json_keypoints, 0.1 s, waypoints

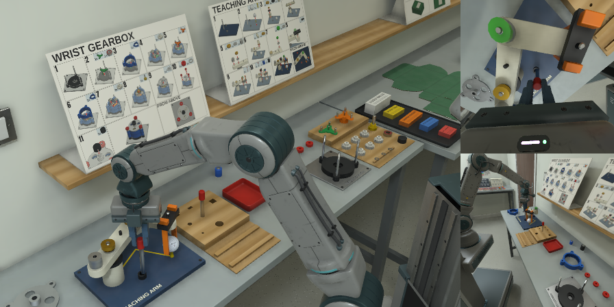R 448 -348 134, 1 1 -100, -97 25 -1, 16. Base. Camera 473 632 989, -21 -82 -54, -97 25 0
{"arm": {"points": [447.2, -348.6, 254.3, 465.8, -352.3, 134.4, 430.7, -343.2, 134.2]}, "base": [0.0, 0.0, 0.000]}

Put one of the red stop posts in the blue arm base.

{"arm": {"points": [448.1, -346.0, 250.7, 457.6, -346.3, 130.7, 438.3, -341.3, 130.8]}, "base": [-0.1, 0.0, -0.001]}
